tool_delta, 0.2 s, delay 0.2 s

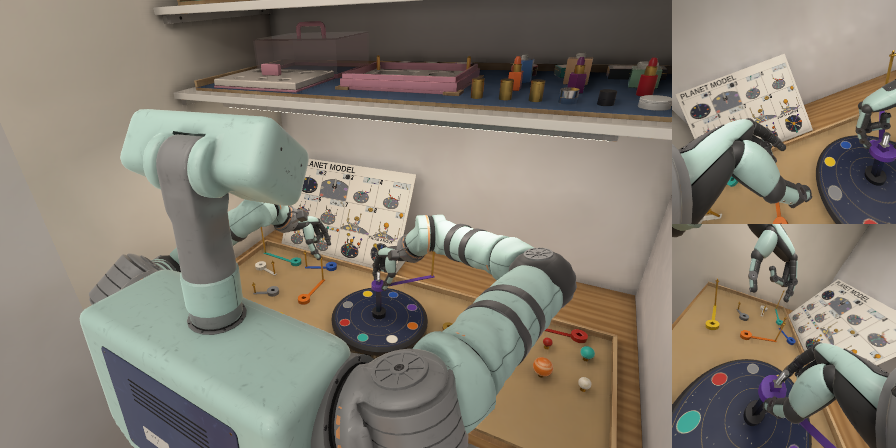R 71 607 821, -28 95 -12, -41 0 91, 16, tips 13 19 104, 13 58 105, 5 38 52. L -64 546 886, 41 90 -16, -36 0 -93, 36, tips 13 -6 104, 12 -72 105, 5 -36 62. Base. Camera 737, -3 48 88, 100 6 0

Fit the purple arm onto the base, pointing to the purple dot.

R497500510500500500485t504535485i506467484m500500500 L500500500500500500499t500500500i500500500m500500500 B500500500
